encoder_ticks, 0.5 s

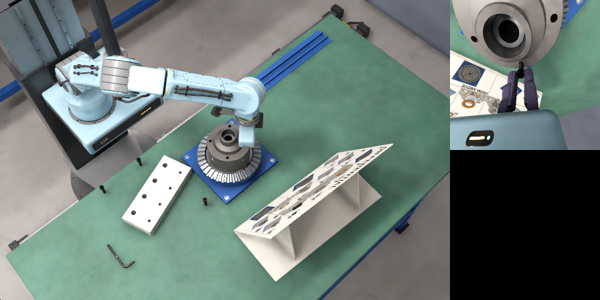R joints 2 46 50 77 -61 86 -21, 597 244 155, 0 0 -100, -71 71 0, 12. Torso joints 489. Base. Camera 1176 -290 1453, -39 30 -87, 66 75 -4
2075,2574,2617,2925,1359,3027,1813,12,489,0,0,2048

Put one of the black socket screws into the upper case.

2077,2584,2619,2936,1354,3010,1828,7,488,0,0,2048
